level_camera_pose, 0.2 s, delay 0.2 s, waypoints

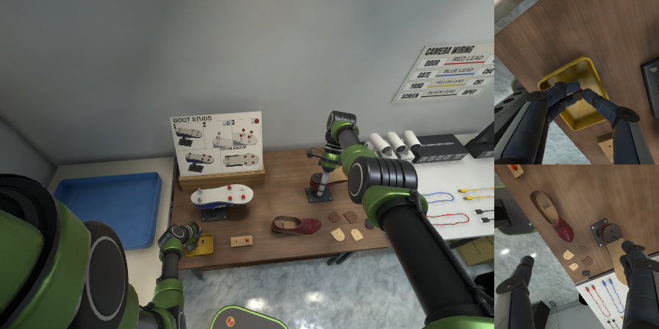R 292 752 504, 0 100 0, 28 0 96, 126, tips 0 -75 146, 12 74 147, -12 74 147. L -235 1039 344, 0 100 0, 47 0 88, 4, tips 0 17 145, 12 -3 144, -12 -5 146. Base. Camera 1841, 0 80 60, 100 0 0
R573688376500600500528500596126t500500500i500500500m500500500 L441760336500600500547500588004t500500500i500500500m500500500 B500500500

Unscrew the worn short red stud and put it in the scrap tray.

L441762336500600500546500589000t500490497i500504498m500512494
